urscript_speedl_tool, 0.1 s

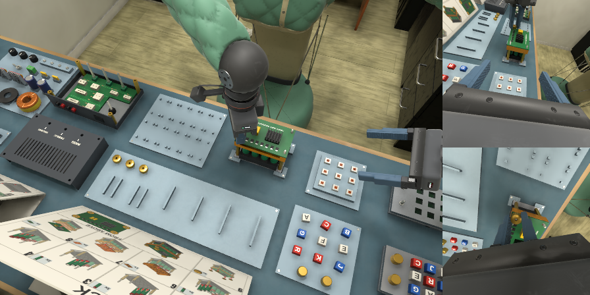R 33 604 399, 0 100 0, -15 0 99, 20. L 293 562 320, -85 41 34, 38 0 93, 96. Base. Camera 698, -1 86 52, 100 1 0

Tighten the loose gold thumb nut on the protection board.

speedl(in_tool([0.000, 0.000, 0.000, 0.00, 0.00, 1.88]), a=5) # right
rq_move(221) # right
speedl(in_tool([-0.002, 0.001, -0.003, 0.00, 0.00, 0.00]), a=5) # left
rq_move(32) # left
set_base([0.000, 0.000, 0.00])
